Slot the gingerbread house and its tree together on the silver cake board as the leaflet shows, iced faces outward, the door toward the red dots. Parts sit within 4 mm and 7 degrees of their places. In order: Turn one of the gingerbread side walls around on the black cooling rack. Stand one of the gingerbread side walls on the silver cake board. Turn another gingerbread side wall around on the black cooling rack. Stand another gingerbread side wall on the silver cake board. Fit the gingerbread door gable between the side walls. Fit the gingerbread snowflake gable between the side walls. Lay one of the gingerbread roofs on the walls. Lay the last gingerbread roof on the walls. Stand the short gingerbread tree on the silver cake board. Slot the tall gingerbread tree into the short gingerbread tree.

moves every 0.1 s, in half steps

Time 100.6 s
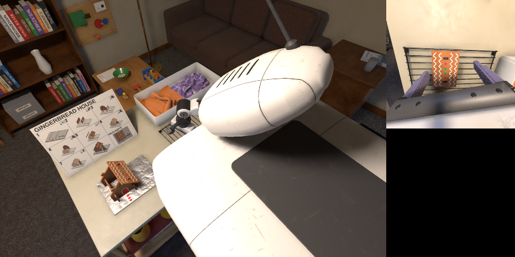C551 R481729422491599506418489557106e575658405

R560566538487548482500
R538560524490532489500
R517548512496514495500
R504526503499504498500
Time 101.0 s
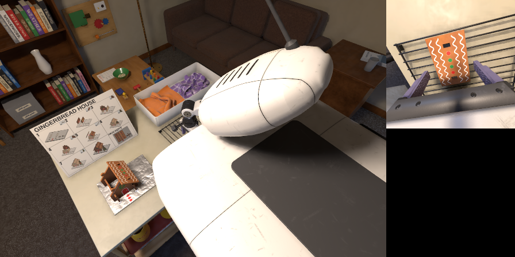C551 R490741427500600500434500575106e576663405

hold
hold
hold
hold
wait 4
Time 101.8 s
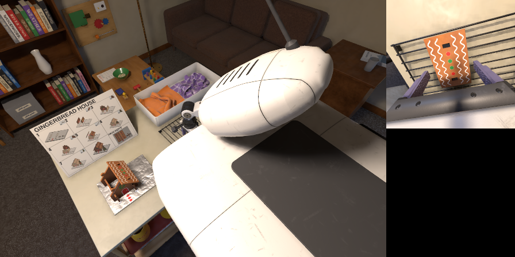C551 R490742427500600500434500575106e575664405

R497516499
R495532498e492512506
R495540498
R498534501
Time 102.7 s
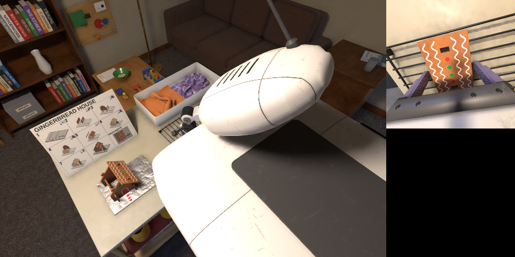C551 R489750427500600500434500575106e574667407

hold
hold
hold
hold
R501488502
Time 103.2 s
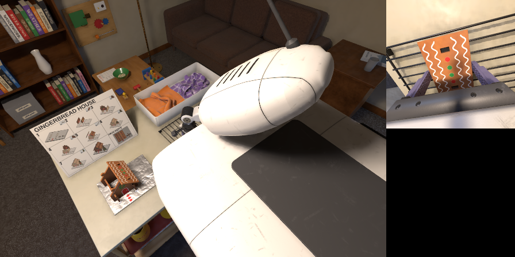C551 R489750427501600500434500575095e574667407

R499466503
R499452503
R500450500
R500464500
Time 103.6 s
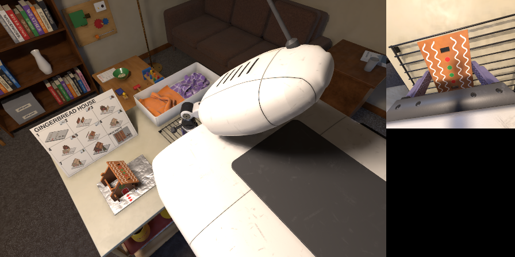C551 R489742427501600501434500575095e574663406

R500482500
hold
hold
hold
hold
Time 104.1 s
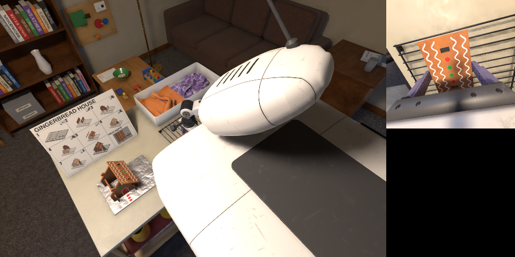C551 R489740427501600500434500575095e575662406

R484486490502510504500
R466470479507520506500e487486510
R443452465511530508500e474480519
R430442456512538507500e461476530
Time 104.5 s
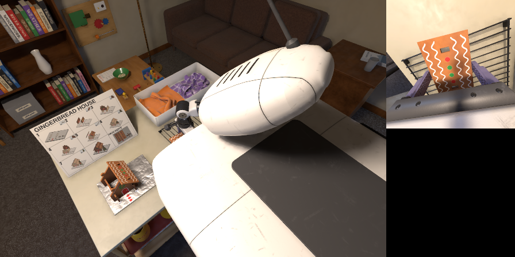C551 R481733422497600506447494584095e572660408

R421438451515542508500e443478538
R417440451517542508500e425474547
R414444450516542506500e409472550
R415448447516540506500e391468550
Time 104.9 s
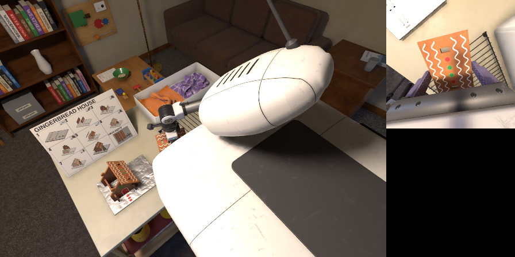C551 R464721413496598518474482595095e558655416

R417452446515540504500e377466545
R417456446517538503500e363464538
R416460445516538501500e351464526
R414462444516536501500e343464515
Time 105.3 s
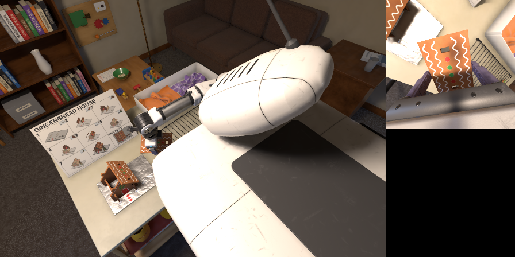C551 R448713402501595530500470595095e531648424

R412464440515536499500e336466500
R413468437517536499500e336468485
R413474437517536499500e338474471
R413476437516534497500e346458451
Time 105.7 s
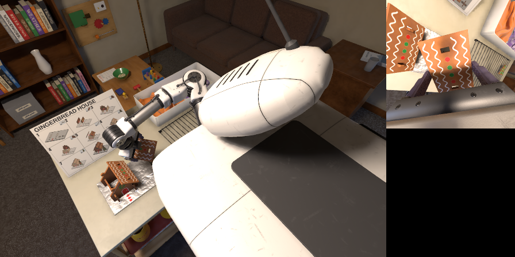C551 R430706389511591539522459588095e498641422

R412480435515534495500e351450433
R411484434517534494500e355468423
R411492434517534494500e362496419
R414502435516532492500e372498408
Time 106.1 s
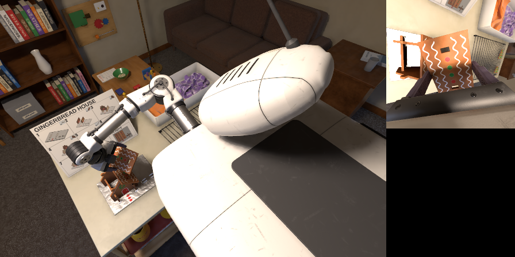C551 R412704376526585545540448575095e469635408

R416514436515534490500e381502397
R418524435517534490500e386508386
R424540437516534488500e394526380
R432554441516532486500e407538378
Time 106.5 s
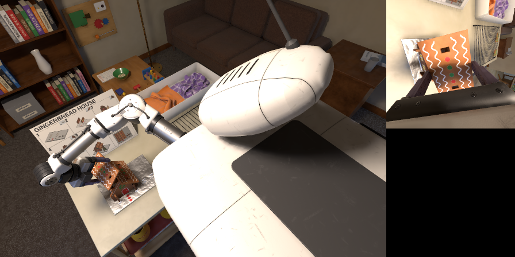C551 R396710363544577546551436557095e446637386

R451570457514528487500e426556400
R472576473513522490500e450566431
R498570496508512494500e476556474
R511554510e495532504
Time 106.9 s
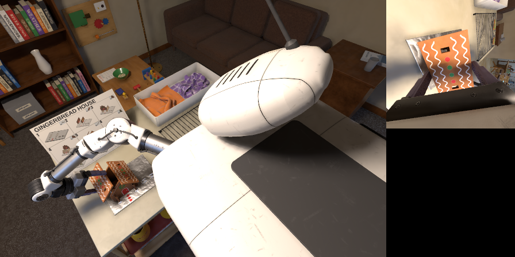C551 R391724359555570545553429545095e434649370

R512528512
R504510505498500501500
hold
hold
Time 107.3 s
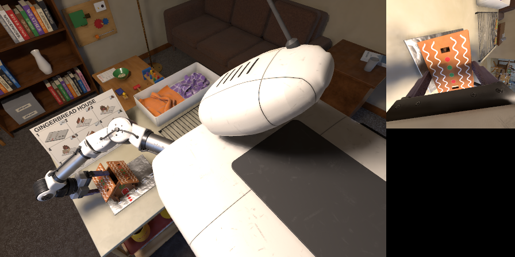C551 R392726360555571545554429546095e435651372

hold
hold
R502500499
R504504500
R507506501
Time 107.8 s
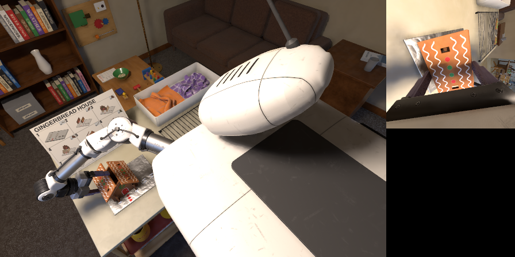C551 R393726360555571545554429546095e435651372

R508508503
R508508503
R506506504
R505506502
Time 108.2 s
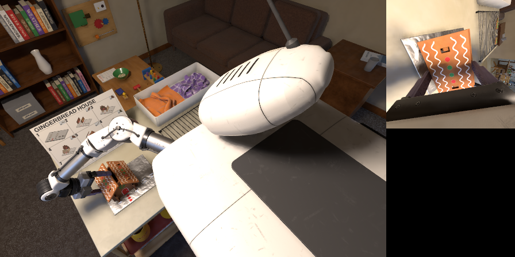C551 R394728361555571545554429546096e435651374

R505506502
R506508504
R506508504
R506508504
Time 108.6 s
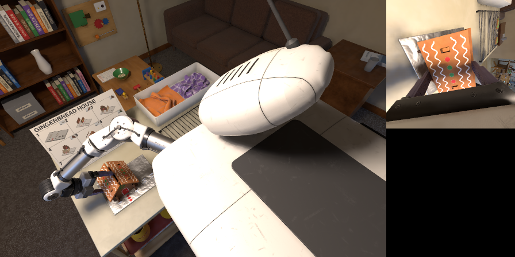C551 R396729361555571545554429546095e436651375

R504508503
R504506503
R500500500
R497498499
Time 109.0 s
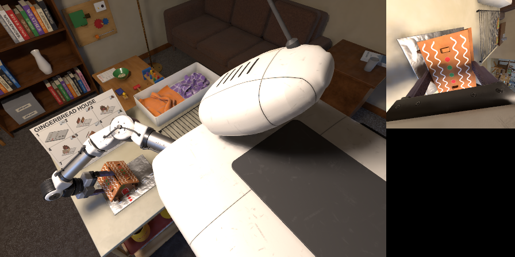C551 R396730362555571545554429546095e436652375

hold
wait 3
R500498500500500500508
hold
hold
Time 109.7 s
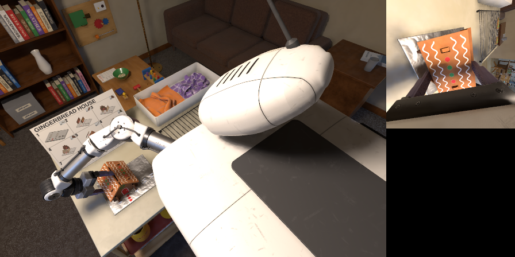C551 R396730361555571545554429546095e436652375

hold
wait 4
R500502500
hold
hold
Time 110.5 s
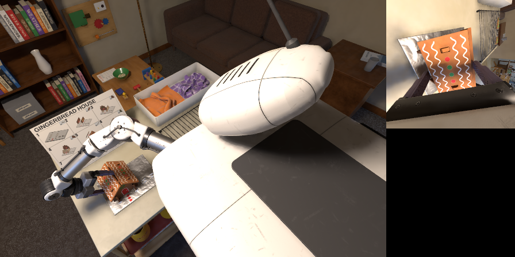C551 R396730361555571545554429546103e436652375

hold
R489484492
R481466483
R477436480
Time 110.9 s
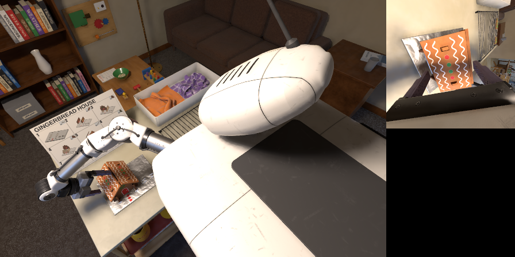C551 R393725359555571545554429546103e435651374

R482416484e500450476
R489402490e506428475
R497406495e510432484
R501426497e510452493
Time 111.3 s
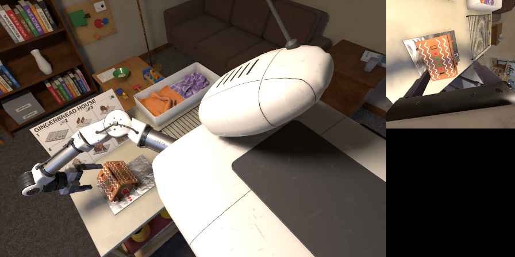C551 R392707357555571545554429546103e436639370

R500452500e506470495
R500476500e502484495
R500490500
hold
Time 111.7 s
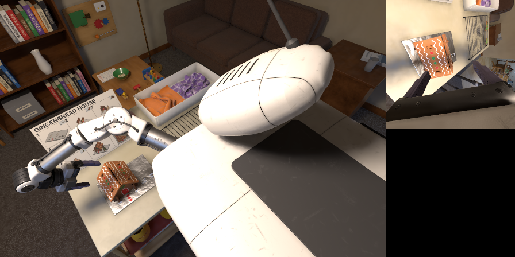C551 R392702358555571545554429546103e437635369

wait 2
B497495500
B492488500
B486478500
B481470500
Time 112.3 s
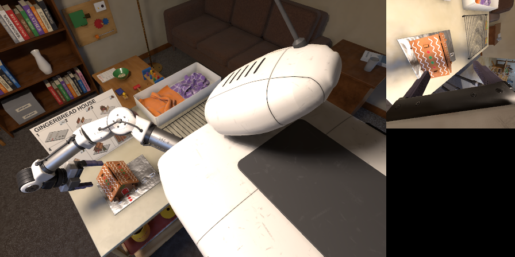C551 R396702358555570545554429546103e442635369

B478464500
B476461500
B475461500
B475462500
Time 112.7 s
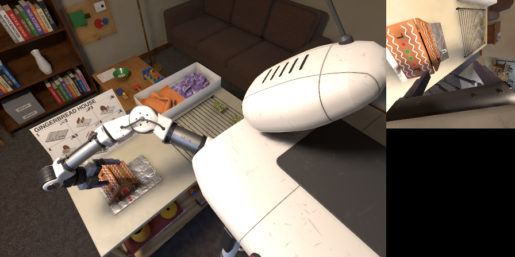C551 R412702359555571545554429546103e460635370

B478466499
B483472499
B488480500
B493490500
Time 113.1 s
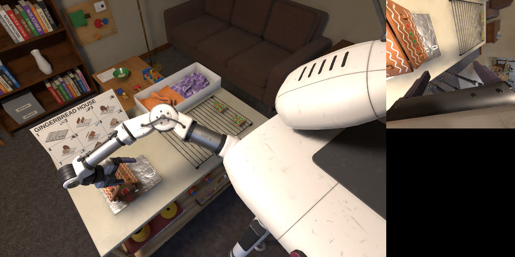C551 R428702360555571544554429546103e474635371

hold
hold
hold
hold
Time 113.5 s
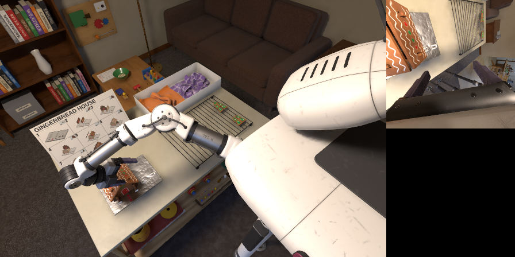C551 R429702360555571544554429546103e475635371

hold
hold
hold
R518502514493502499463
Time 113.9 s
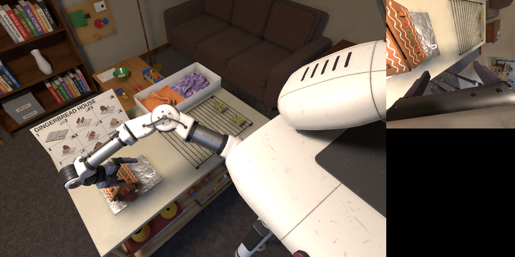C551 R429702360555571544554429546103e475635371

R539506530487506500500
R560514551478508500500
R573522561471510500500e565480595
R581524568471510498500e577480596
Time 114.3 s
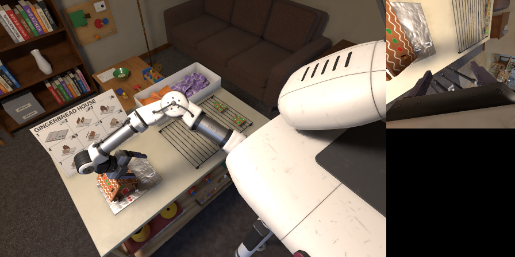C551 R440705368557576532556436552085e484632386

R584522569472510498500e581484592
R586520570473510499500e586490588
R585518573474510501500e592492582
R584518575476508500500e594496573
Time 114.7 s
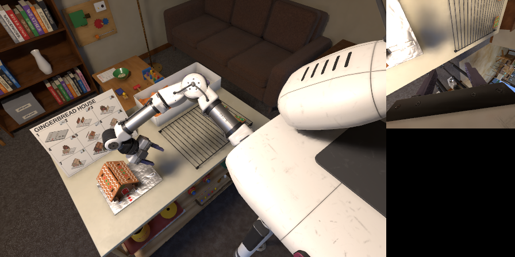C551 R455709381558580516559445559066e502629404

R581518577478508500500e593500565
R577516574479508501500e593502556
R577512574480508500500e592504549
R580514575480506500500e591506543
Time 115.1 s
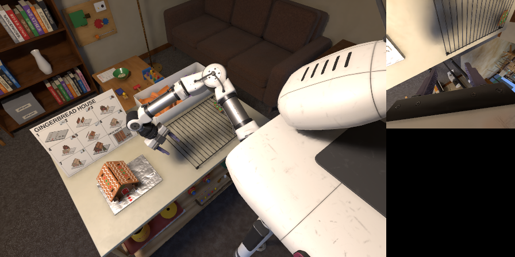C551 R473712397558582498563456564066e521629415

R582516579480506500500e590508537
R580518580481506502500e590510531
R580514580483506501500e584512524
R578514576483506501500e580512520
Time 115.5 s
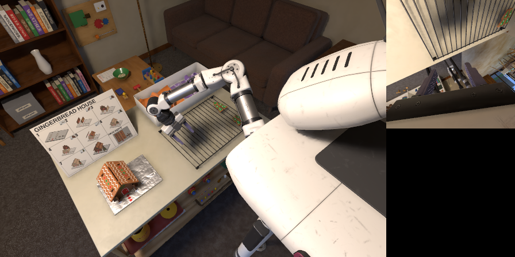C551 R489715413556581485567466566066e539631422

R578514576483504501500e576514515
R578514576486504502500e570516513
R581514577486504502500e566518509
R581516577486506502500e562520508
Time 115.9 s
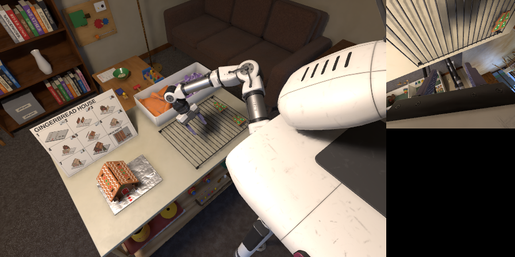C551 R503718426555580475569474567066e554634424

R583520578486504502500e556524507
R585520577486504502500e549524506
R584520575486504502500e544528504
R582518576487504502500e535530503
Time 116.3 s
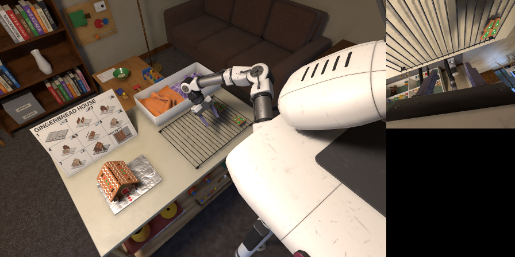C551 R522722444552578464572484567066e564639425

R580518575487504502500e527532505
R578520576487502502500e517536508
R577524574487502502500e508542507
R576532572488502503500e502550508
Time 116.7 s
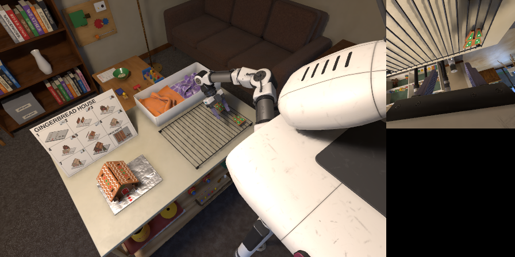C551 R538726459549575455574491567066e568647426

R576538568488502503500e494558512
R574550558487502502500e487566510
R564558547487500502500e479570508
R542558529492500502500e478560506
